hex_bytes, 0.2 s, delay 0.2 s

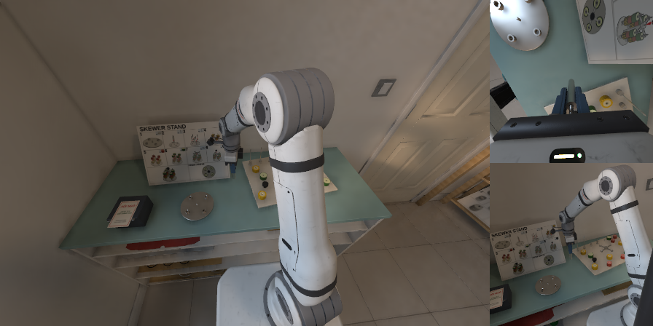R -52 535 525, 0 100 0, 6 0 100, 15. Base. Camera 671, 0 69 73, 100 0 0

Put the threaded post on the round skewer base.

A1E6DD80C80480F6C4FF0800800800
